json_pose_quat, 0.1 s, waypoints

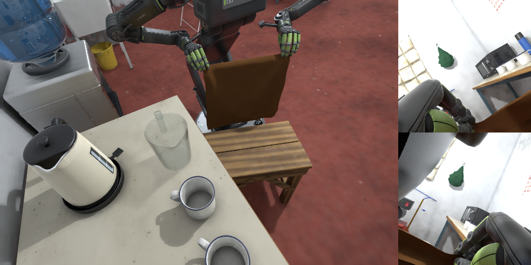R 155 -203 870, 76 10 -64, 64 -17 75, 0, tips 16 37 123, 22 49 125, 4 44 124, -13 47 121, -27 49 110. L 272 120 871, 62 -42 -66, -60 28 -75, 0, tips 15 -39 125, 22 -50 125, 7 -50 126, -12 -47 122, -28 -49 110. Camera 898 -523 1375, -62 20 -76, 43 90 -12
{"right": {"position": [0.155, -0.203, 0.870], "rotation": [0.239, 0.677, 0.600, 0.353], "gripper": 0.000, "thumb": [0.016, 0.037, 0.123], "index": [0.022, 0.049, 0.125], "middle": [0.004, 0.044, 0.124], "ring": [-0.013, 0.047, 0.121], "little": [-0.027, 0.049, 0.110]}, "left": {"position": [0.272, 0.120, 0.871], "rotation": [0.173, -0.469, 0.782, -0.373], "gripper": 0.000, "thumb": [0.015, -0.039, 0.125], "index": [0.022, -0.050, 0.125], "middle": [0.007, -0.050, 0.126], "ring": [-0.012, -0.047, 0.122], "little": [-0.028, -0.049, 0.110]}}

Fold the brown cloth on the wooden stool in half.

{"right": {"position": [0.157, -0.203, 0.839], "thumb": [0.020, 0.068, 0.106], "index": [0.018, 0.027, 0.114], "middle": [0.005, 0.037, 0.120]}, "left": {"position": [0.275, 0.120, 0.841], "rotation": [0.173, -0.468, 0.782, -0.374], "thumb": [0.020, -0.078, 0.102], "index": [0.018, -0.027, 0.114], "middle": [0.005, -0.038, 0.119], "ring": [-0.012, -0.048, 0.122]}}
